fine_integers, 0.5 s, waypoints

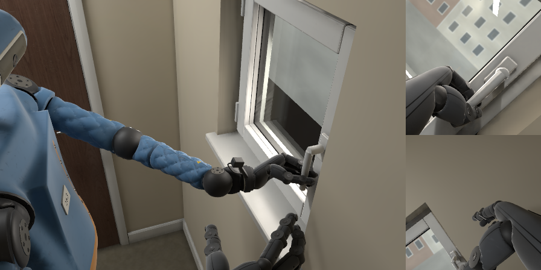R 402 -419 1650, 53 84 -10, 82 -48 30, 96, tips 17 -13 122, 29 106 124, 6 107 125, -18 107 121. L 678 -189 1466, 70 -71 -8, -72 -69 -9, 0, tips 17 -39 124, 24 -55 125, 6 -50 124, -13 -55 121. Camera 232 -714 2060, 26 77 -59, 95 -32 0
40230,-41862,164978,-16109,-12485,-17363,9600,1683,-1259,12197,2905,10594,12350,560,10686,12460,-1797,10677,12109,67784,-18879,146647,18257,-8683,17436,0,1703,-3898,12367,2417,-5475,12476,560,-5021,12424,-1332,-5544,12099

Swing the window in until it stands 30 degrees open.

40215,-41708,165016,-16112,-12509,-17352,9600,1683,-1259,12197,2905,10594,12350,560,10686,12460,-1797,10677,12109,67916,-15858,147090,20522,-12437,16785,0,2072,-6866,10812,2299,-3645,11669,560,-4223,12021,-1332,-5044,11899
